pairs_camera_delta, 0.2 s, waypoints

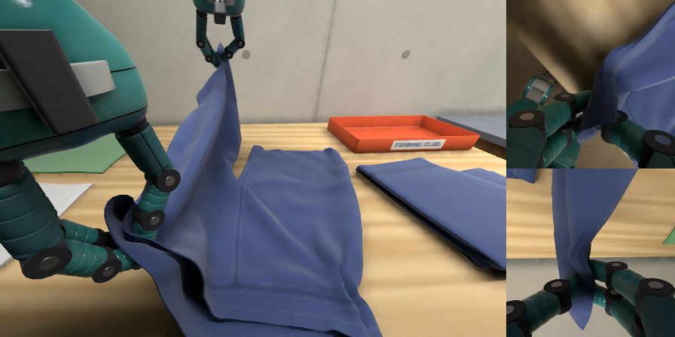R -79 -247 422, -18 45 87, -97 5 -23, 0, tips 0 -13 144, 12 2 146, -12 2 146. L -96 56 151, 3 83 56, 61 -46 65, 0, tips 0 7 146, 12 -3 147, -12 -5 147. Base. Head -20 32. Camera 265, 0 -85 -53

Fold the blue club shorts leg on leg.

R: position x=+40 y=-5 z=-2 rotation rx=-0.5 ry=+1.4 rz=+1.5 thumb thumb_x=+0 thumb_y=+28 thumb_z=-17 index index_x=+0 index_y=-22 index_z=-13 middle middle_x=+0 middle_y=-23 middle_z=-14 | L: position x=+24 y=-5 z=-2 rotation rx=+0.0 ry=+4.2 rz=+2.7 thumb thumb_x=+0 thumb_y=-32 thumb_z=-22 index index_x=+0 index_y=+26 index_z=-16 middle middle_x=+0 middle_y=+25 middle_z=-15 | base forward=+0 left=+0 turn_left=+0.0
